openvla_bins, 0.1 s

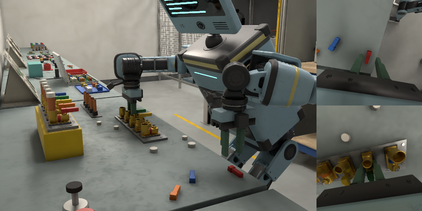R -109 45 1338, 1 97 25, -41 -23 88, 23. L 205 124 892, 1 97 25, 92 -11 37, 36. Base. Camera 408, -1 -97 -25

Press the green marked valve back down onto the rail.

128 129 129 128 128 128 0 128 128 128 128 128 128 84 128 128 128
